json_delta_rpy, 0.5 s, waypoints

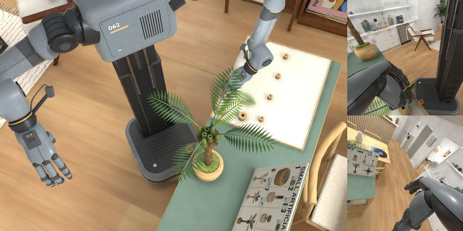R 424 -360 556, 0 0 -100, 100 0 0, 96, tips 17 -13 122, 29 106 123, 6 107 125, -18 107 121. L 169 331 42, -36 -17 -92, -41 91 -1, 20, tips 17 -28 124, 25 -65 125, 6 -65 124, -13 -40 67. Base. Camera 867 -141 1417, -43 12 -89, 42 90 -8

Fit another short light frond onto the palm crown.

{"right": {"thumb": {"thumb_x": -0.1, "thumb_y": 0.1, "thumb_z": 0.0}}, "left": {"position": {"x": -1.6, "y": -0.8, "z": -4.1}, "rotation": {"roll": 0.1, "pitch": 0.0, "yaw": 0.0}, "grip": 0.11, "thumb": {"thumb_x": 0.0, "thumb_y": -5.2, "thumb_z": 0.0}, "index": {"index_x": -0.5, "index_y": 5.2, "index_z": 0.0}, "middle": {"middle_x": 0.0, "middle_y": 5.0, "middle_z": 0.0}, "ring": {"ring_x": 0.0, "ring_y": 0.0, "ring_z": 0.1}}}
